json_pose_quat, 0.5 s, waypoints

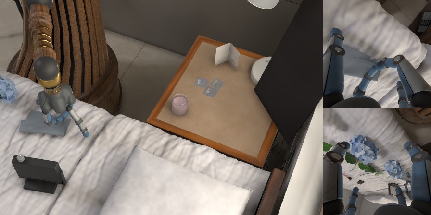R 439 -51 275, 38 20 -91, -4 98 20, 195, tips 0 -110 179, 109 0 179, 0 109 179, -109 0 179. L 489 418 103, 0 1 -100, -98 20 0, 0, tips 0 7 162, 128 0 172, 1 -9 163, -115 0 177. Camera 1216 1197 1507, -53 -27 -80, -43 90 -1
{"right": {"position": [0.439, -0.051, 0.275], "rotation": [0.192, 0.002, 0.976, 0.102], "gripper": 0.195, "thumb": [0.000, -0.110, 0.179], "index": [0.109, 0.000, 0.179], "middle": [0.000, 0.109, 0.179], "ring": [-0.109, 0.000, 0.179]}, "left": {"position": [0.489, 0.418, 0.103], "rotation": [0.002, -0.634, 0.773, 0.004], "gripper": 0.000, "thumb": [0.000, 0.007, 0.162], "index": [0.128, 0.000, 0.172], "middle": [0.001, -0.009, 0.163], "ring": [-0.115, 0.000, 0.177]}}

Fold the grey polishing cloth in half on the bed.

{"left": {"position": [0.482, 0.428, 0.098], "rotation": [0.002, -0.572, 0.820, 0.001], "thumb": [0.000, 0.002, 0.158], "index": [0.130, 0.000, 0.170], "middle": [0.000, 0.001, 0.156], "ring": [-0.116, 0.000, 0.177]}}
